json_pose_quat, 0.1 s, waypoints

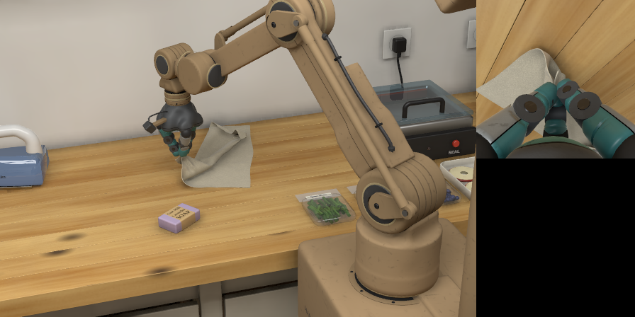R 323 -558 86, 0 0 -100, 12 -99 0, 0, tips 0 -7 118, 10 6 120, -8 5 119. Camera 590 1119 885, -21 -87 -44, -97 25 -4
{"arm": {"position": [0.323, -0.558, 0.086], "rotation": [0.000, -0.998, -0.061, 0.002], "gripper": 0.000, "thumb": [0.000, -0.007, 0.118], "index": [0.010, 0.006, 0.120], "middle": [-0.008, 0.005, 0.119]}}

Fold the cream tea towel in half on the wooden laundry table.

{"arm": {"position": [0.302, -0.546, 0.082], "rotation": [0.001, -1.000, -0.001, 0.000], "gripper": 0.011, "thumb": [0.000, 0.014, 0.099], "index": [-0.015, -0.009, 0.094], "middle": [0.014, -0.008, 0.095]}}
